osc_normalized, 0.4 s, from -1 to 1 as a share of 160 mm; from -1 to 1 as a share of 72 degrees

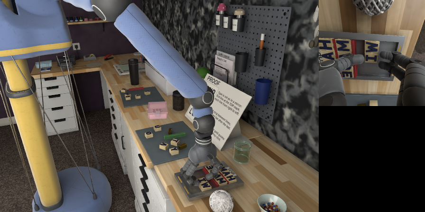R 454 -943 770, 0 0 -100, -99 15 0, 37, tips 0 -31 159, 15 28 161, -15 28 161. Base. Camera -36 -1573 1460, 41 82 -41, 89 -46 -4

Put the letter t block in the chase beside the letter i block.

[0.006, 0.040, 0.143, 0.000, 0.000, 0.000, 0.51, 0.000, 0.000, 0.000, 0.000, 0.000, 0.000, 0.000, 0.000, 0.000, 0.000, 0.000, 0.000]
